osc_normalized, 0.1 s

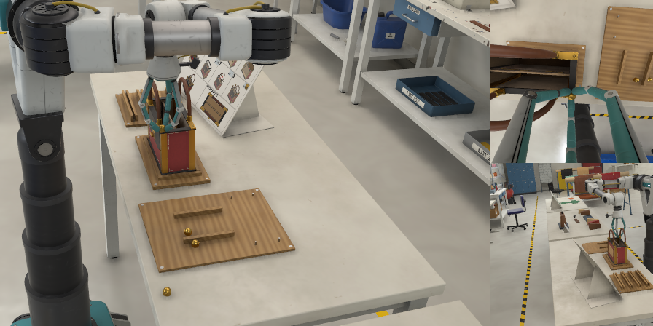R 318 40 158, 1 0 -100, -56 -83 0, 10, tips 0 -8 199, 8 3 197, -15 8 200. Base. Camera -138 -1256 909, 41 75 -53, 90 -43 8

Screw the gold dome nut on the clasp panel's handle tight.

[0.000, 0.000, 0.000, 0.000, 0.000, 0.000, 0.63, 0.000, -0.009, 0.004, 0.004, 0.005, 0.007, 0.000, 0.000, 0.000, 0.000, 0.000, 0.000]
